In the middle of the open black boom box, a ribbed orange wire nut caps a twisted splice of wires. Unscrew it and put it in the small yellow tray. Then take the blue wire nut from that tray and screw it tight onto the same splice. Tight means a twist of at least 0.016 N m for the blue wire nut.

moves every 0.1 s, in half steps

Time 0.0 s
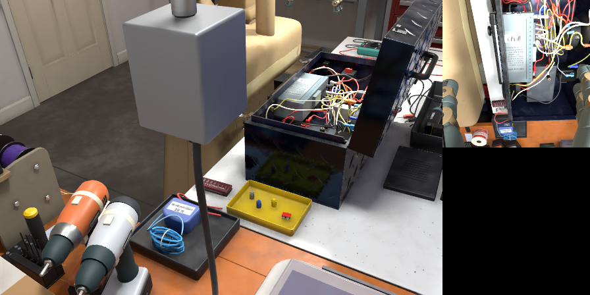C533 R553571516500600500585500448106t500437622i510562623m490562623e501505530

R496500499
R496504499
R498516499e502518499
R498532501e502536499
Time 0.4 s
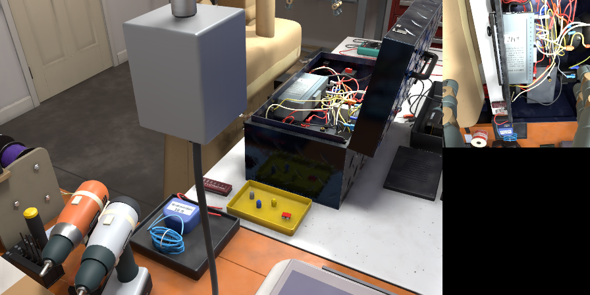C533 R553574516500600500585500448106t500437622i510562623m490562623e502506530

R498546501e502544499
R498550499e504542499
R496544499e502540499
R496538499e500540500
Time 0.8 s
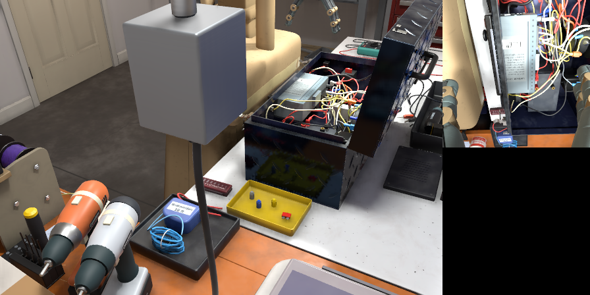C533 R553583516500600500585500448106t500437622i510562623m490562623e502515530

R496538499e502542499
R498540499e502542499
R498534499e502540499
R496520501e500534500
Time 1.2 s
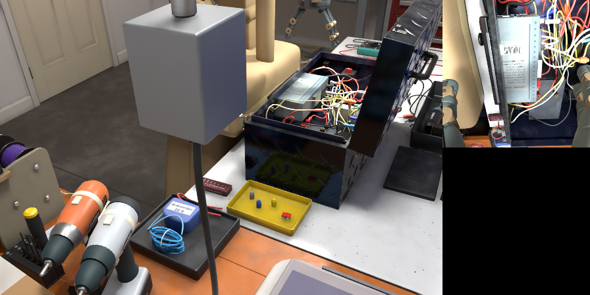C533 R553592516500600500585500448106t500437622i510562623m490562623e502524530

hold
hold
R498500499
R498500499
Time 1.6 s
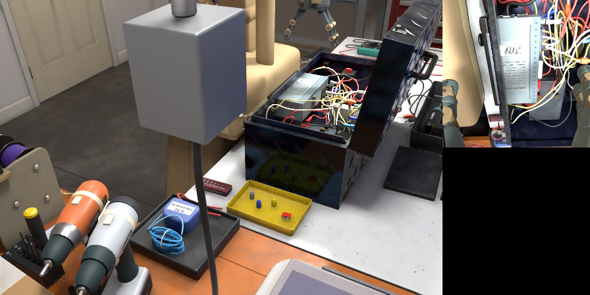C533 R553592516500600500585500448106t500437622i510562623m490562623e501526530

hold
R498504494499494496500t500505500i500495500m500495500
R500510485497482488500t500511500i500489500m500489500
R502514477494472485500t500512500i500489500m500489500
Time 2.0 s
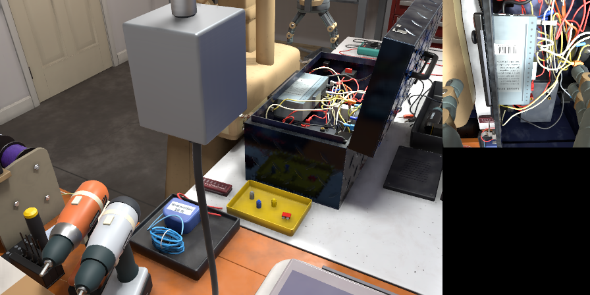C533 R553593515504600499588496454102t500441623i510557624m490557624e500526530

R503514474493470483500t500510499i500490499m500490499
R504516476493470483500t500508499i500490499m500490499
R504516476493470483500t500506500i500489500m500489500
R504516476493472483500t500505500i500488500m500488500
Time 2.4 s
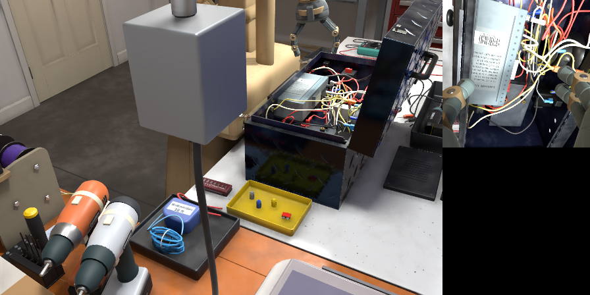C533 R556597509518598497596481478075t500453622i510543623m490543623e497525529

R503516474493472483500t500505500i500487500m500487500
R503514474493470483500t500507500i500488500m500488500
R504514476493470483500t500508500i500488500m500488500
R504516476493470483500t500509500i500488500m500488500
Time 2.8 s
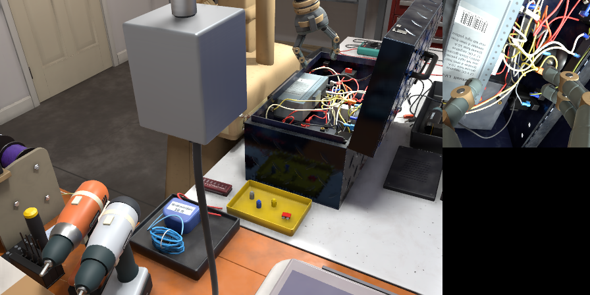C533 R557601504531595498595469501054t500461622i510529623m490529623e496525528

R501516475493470483500t500509500i500488500m500488500
R501516475493472483500t500509500i500489500m500489500
R504516476493472483500t500511500i500495500m500495500
R504516476493470481500t500512500i500496500m500496500
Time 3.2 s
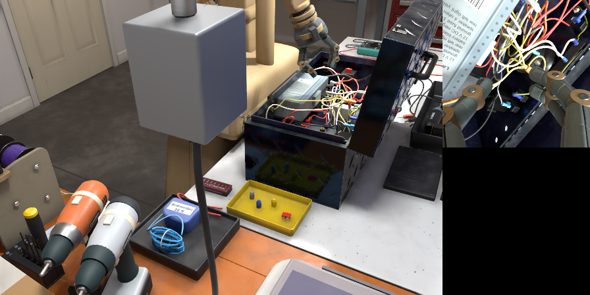C533 R559604498543590502588458523032t500472622i510518623m490518623e497525524

R503516474491470482500t500512500
R503516472491470484500t500504499i500495499m500495499
R503516474493470483500t500513495i500487496m500487496
R503512481494476487500t500502500i500499500m500499500
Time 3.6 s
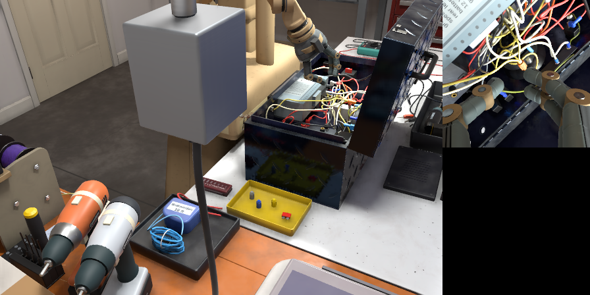C533 R561608493553584508574449543014t500484620i510511622m490511622e499528518

Rt500511497i500494498m500494498
Rt500498502i500506502m500506502
hold
hold
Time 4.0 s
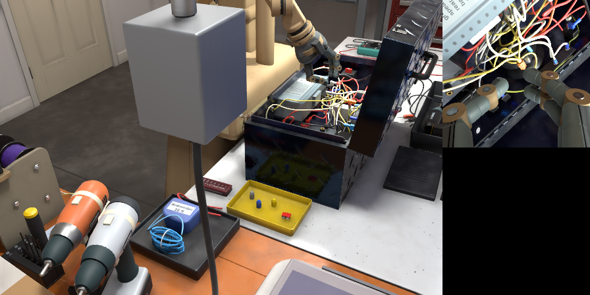C533 R561608492554584509573449546016t500485621i510514623m490514623e499528517

hold
R498500499499500498500
R496498499
hold
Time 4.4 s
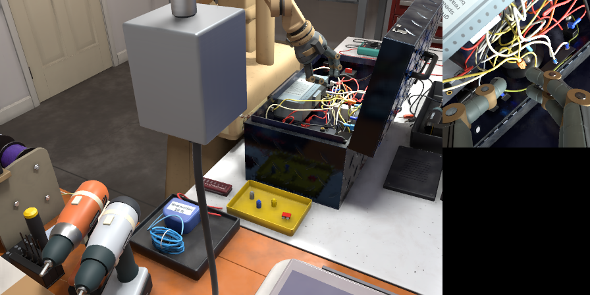C533 R561608492554583509572448546018t500483622i510516623m490516623e499528517

hold
hold
R508508500489500511500t500497500i500503500m500503500
R521514502477500521500
R530514504472500525500
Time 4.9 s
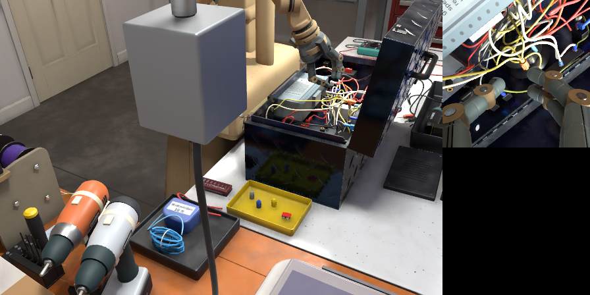C533 R563610492547588501576458550022t500482622i510518623m490518623e501529519

R530514502472500525500
R528514503471500523500
R528514503471500523500
R530514502471500523500
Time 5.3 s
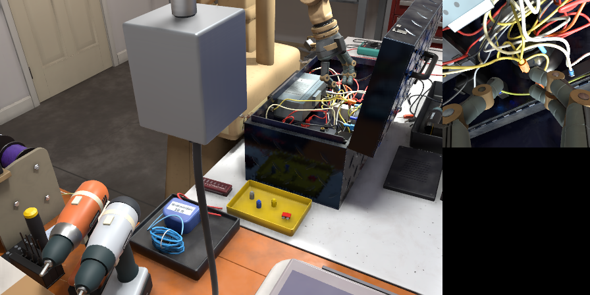C533 R570613493530593481581485557024t500480622i510519623m490519623e510532522

R527516501471502523500
R524520497474502520500
R523526492478500517500
R514528490486500510500
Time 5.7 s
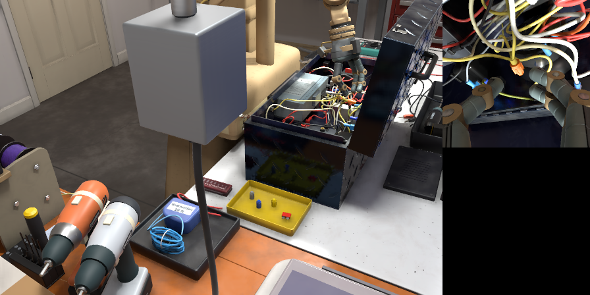C533 R576618492516592463582509557024t500480622i510519623m490519623e521540525

R506526490495500504500
R499520490
R498516492
R499510496
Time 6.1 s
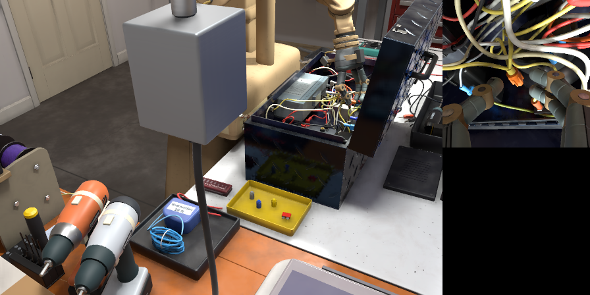C533 R577623490514591461582512556024t500480622i510519623m490519623e524544524

hold
R498498499
Rm500501500
hold
R496498499
R494496500m500501500
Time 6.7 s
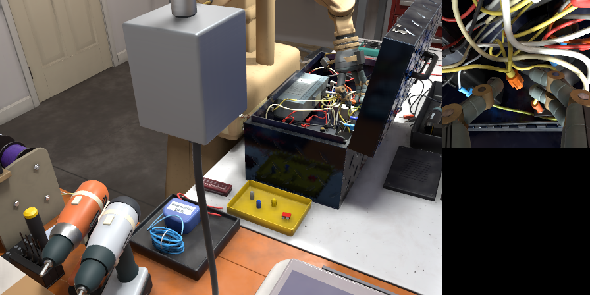C533 R577624490514591461582512557024t500480622i510519623m490519623e524544524

hold
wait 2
Rt500504500i500495500m500495500
hold
Rt500504500i500495500m500495500
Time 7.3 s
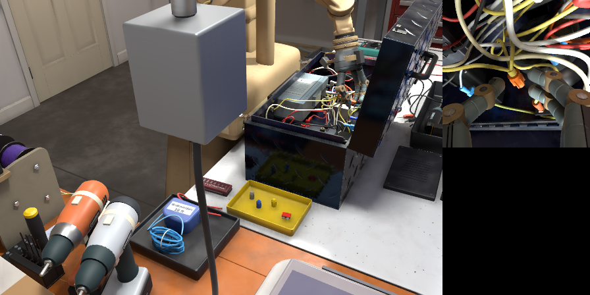C533 R577623490514591461582512557020t500483622i510516623m490517623e524544524

Rt500504500i500495500m500495500
Rt500504500i500495500m500495500
Rt500504500i500495500m500495500
Rt500504500i500495500m500495500
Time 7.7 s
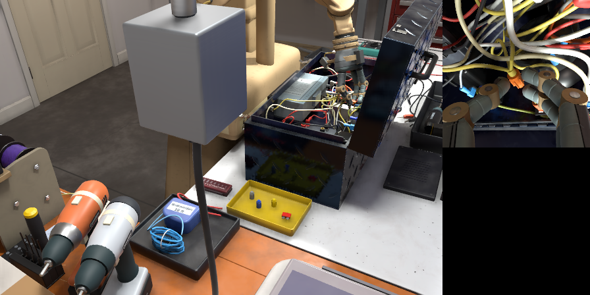C533 R577623490514591461582512557010t500487622i510511623m490511623e524544524

Rt500504500i500494500m500495500
Rt500504500i500494500m500495500
Rt500499500i500499499m500495500
R498500499507500496500t500502499i500496498m500498499
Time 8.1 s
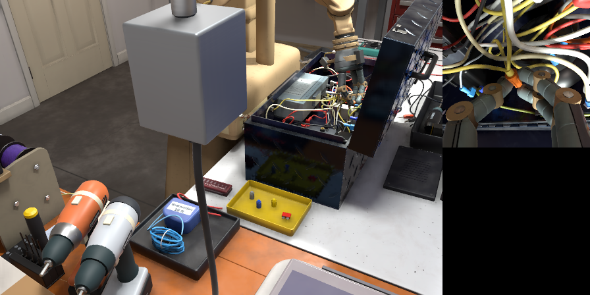C533 R577623490514591461582512557004t500489622i510508624m490506623e524544524

R495500497520500488500t500508496i500492496m500495497
R493498498526500482500t500515493i500488495m500491495
R495498497529498479500t500516492i500487494m500491495
R495500495529500479500t500513494i500486494m500493497
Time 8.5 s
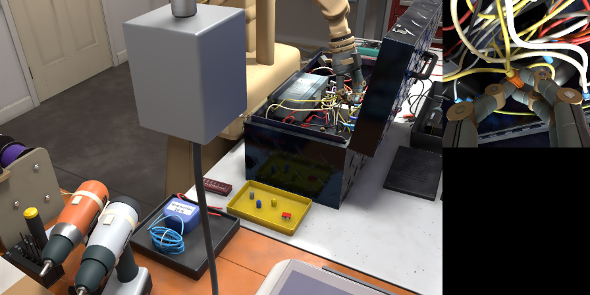C533 R576623490525594478582492557000t500493621i510508624m490500620e520541520

R495500495529500479500i500484493
R495500497529500479500i500483492m500496498
R495500495529500479500
R495500495529500479500
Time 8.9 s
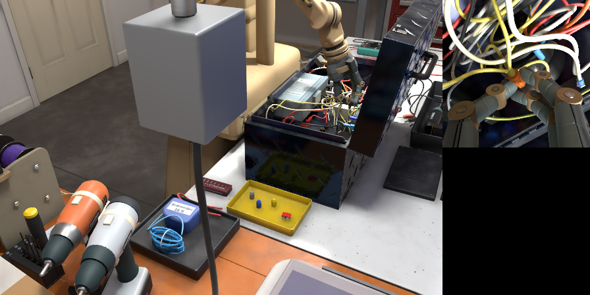C533 R576624490539592499579468553000t500494620i510509624m490500620e516541513

R497500497527500478500
R498502499527498478500
R495502497529498479500
R495502497529500479500
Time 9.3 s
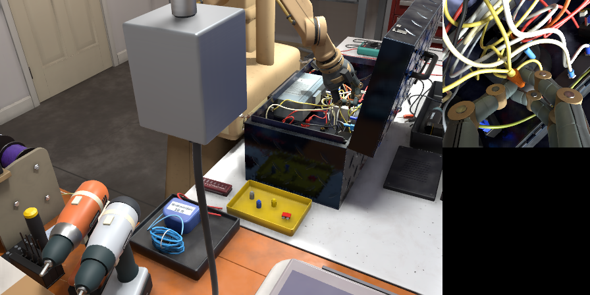C533 R576624489552583518572446543000t500494620i510508624m490499620e514543507

R497500497529500479500
R497502497529498479500
R495502497529500479500
R496502499529500479500t500510496i500482491m500496498
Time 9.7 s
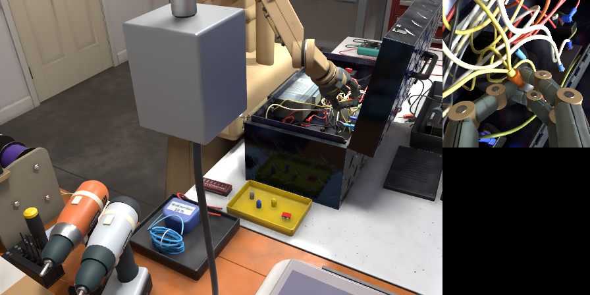C533 R576624489564569535562427529000t500494620i510508624m490499620e513550499

R496502499529500479500
R498504499527500478500t500512494i500485493
R498504499527500478500
R496502499522500483500
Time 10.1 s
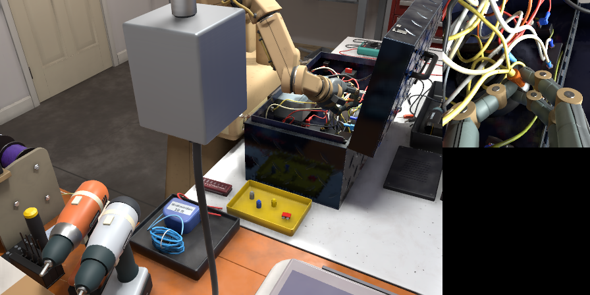C533 R576625489573549548550414512000t500494621i510509624m490499620e512559492

R496500499
hold
hold
hold
Ri500484493
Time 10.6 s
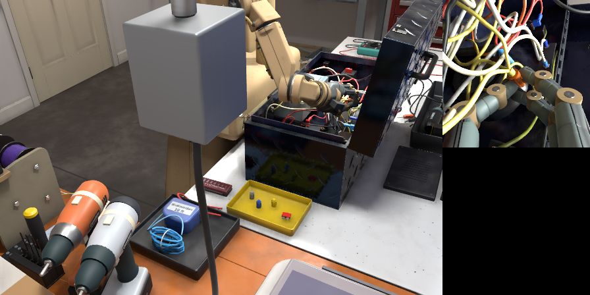C533 R576625489574544550547412508000t500494620i510509624m490500620e512561491

Rt500506497i500489495m500501500
Rt500497500i500499497m500509502
Rt500490502i500506499m500515503
Rt500489502i500507499m500514503
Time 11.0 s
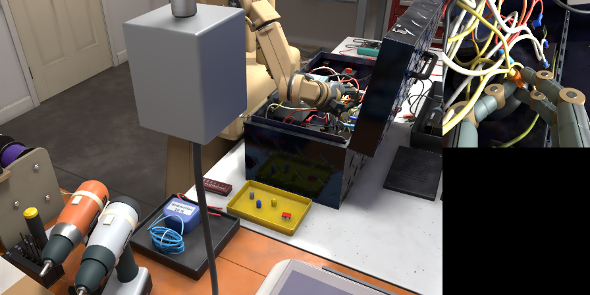C533 R576625489574544550547412508003t500491621i510510623m490506621e512561491

Rt500489502i500508500m500512502
R498500501502500499500t500495501i500504500m500506501
Rt500499500m500502500
R498498499496500501500
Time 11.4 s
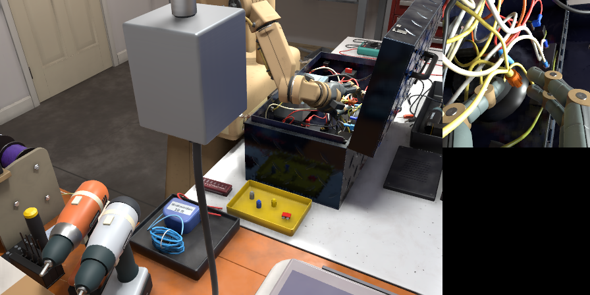C533 R576625489574544551547412507020t500482623i510517623m490516623e512562491

R498496501482500511500
R499494502467500524500
R499494502460500528500
R499494502459500530500
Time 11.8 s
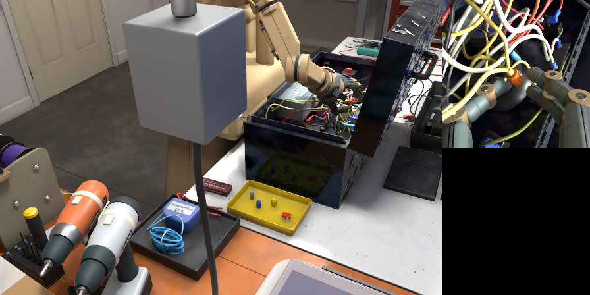C533 R576624489567563539558423525019t500483622i510517623m490516623e512552497

R499494502459500530500
R499494504458500528500
R499496504458500528500
R499496504461502530500
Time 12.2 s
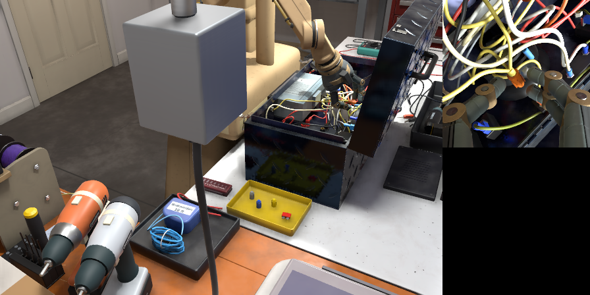C533 R576624490550585515573449546019t500483622i510517623m490516623e514543508

R501496504460502528500
R501496504458500528500
R499496504458500528500
R499498504458502528500
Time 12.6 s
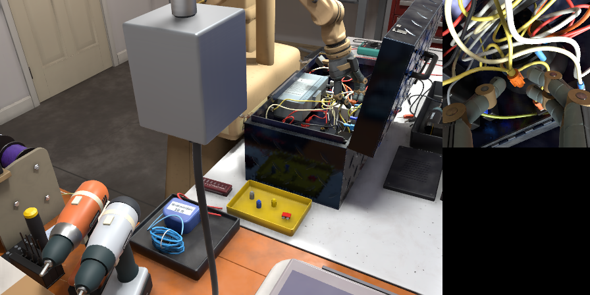C533 R576623490531594486580482557019t500483622i510517623m490516623e518540517

R501498504458502528500
R500498500462502527500
R499498498476502517500
hold
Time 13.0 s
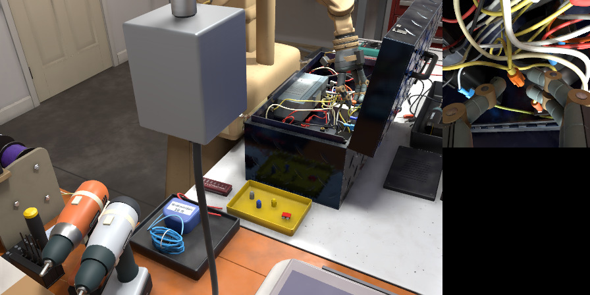C533 R577623490514591462582511557019t500483622i510517623m490516623e524544524

hold
hold
R496500501499500498500
R495502504498498499500
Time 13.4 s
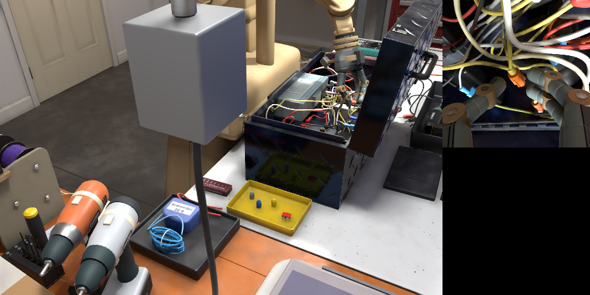C533 R577623490514591461582511556019t500483622i510517623m490516623e524544524

R495502504498498499500
hold
R498500499
hold
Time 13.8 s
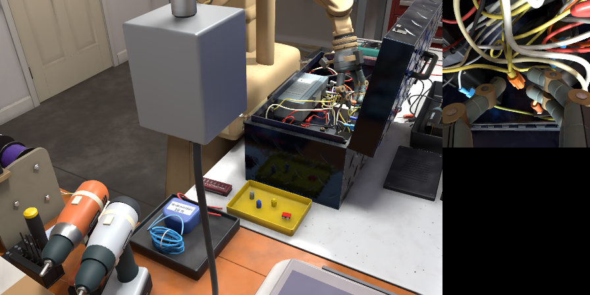C533 R577624491515591460581512557019t500483622i510517623m490516623e524544525

Rt500503500i500497500m500498500
Rt500506500i500495500m500495500
Ri500495500
Rt500506500i500495500m500495500
